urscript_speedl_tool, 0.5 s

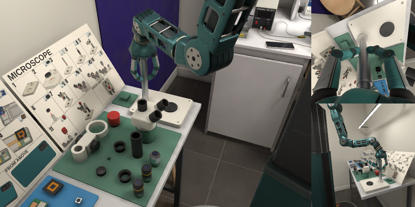R -49 541 834, 1 100 -1, 28 -1 -96, 18, tips 0 -17 152, 16 9 152, -15 9 152. Base. Camera 677, -1 63 78, 100 1 0

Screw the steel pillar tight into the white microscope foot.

speedl(in_tool([-0.001, 0.000, 0.018, 0.00, 0.00, 0.00]), a=5)
rq_move(249)
set_thumb([0.000, 0.000, 0.000])
set_index([-0.002, 0.000, 0.000])
set_middle([0.002, 0.000, 0.000])
set_base([0.000, 0.000, 0.000])
